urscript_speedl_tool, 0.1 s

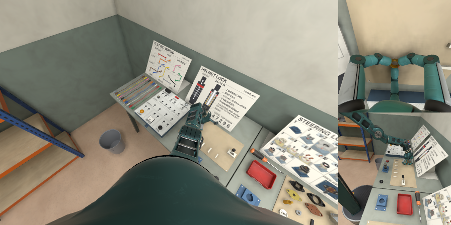R 227 830 462, 0 100 0, -93 0 -37, 18, tips 0 -17 135, 15 9 135, -15 9 135. Base. Camera 833, 0 82 57, 100 0 0

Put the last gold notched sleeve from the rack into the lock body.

speedl(in_tool([0.000, 0.000, 0.000, 0.00, 0.00, 0.00]), a=5)
rq_move(250)
set_thumb([0.000, 0.000, 0.000])
set_index([0.000, 0.000, 0.000])
set_middle([0.000, 0.000, 0.000])
set_base([0.000, 0.000, 0.00])
